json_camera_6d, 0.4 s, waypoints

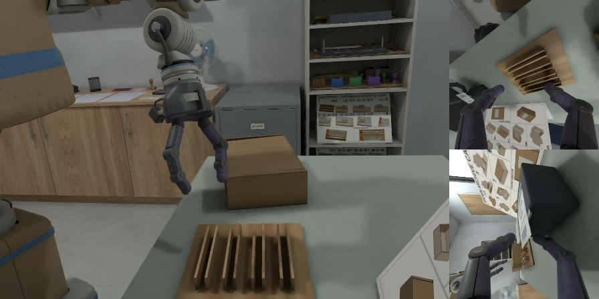R -77 222 266, 86 -3 51, -11 97 23, 29, tips 0 -23 146, 0 23 146. L -32 45 576, 23 97 -5, 61 -10 79, 69, tips 0 43 146, 0 -43 147. Base. Camera 1169, -7 -94 -33
{"right": {"position": [-0.077, 0.222, 0.266], "rotation": [0.497, 0.254, -0.830, -0.106, 0.967, 0.233], "gripper": 0.029, "thumb": [0.000, -0.023, 0.146], "index": [0.000, 0.023, 0.146]}, "left": {"position": [-0.032, 0.045, 0.576], "rotation": [-0.761, 0.211, 0.614, 0.607, -0.103, 0.788], "gripper": 0.069, "thumb": [0.000, 0.043, 0.146], "index": [0.000, -0.043, 0.147]}, "base": [0.000, 0.000, 0.000]}

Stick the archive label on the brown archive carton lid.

{"right": {"position": [-0.076, 0.223, 0.267], "rotation": [0.495, 0.254, -0.831, -0.107, 0.967, 0.232], "gripper": 0.021, "thumb": [0.000, -0.018, 0.146], "index": [0.000, 0.019, 0.146]}, "left": {"position": [-0.032, 0.045, 0.576], "rotation": [-0.761, 0.211, 0.614, 0.607, -0.103, 0.788], "gripper": 0.070, "thumb": [0.000, 0.043, 0.146], "index": [0.000, -0.043, 0.147]}, "base": [0.000, 0.000, 0.000]}
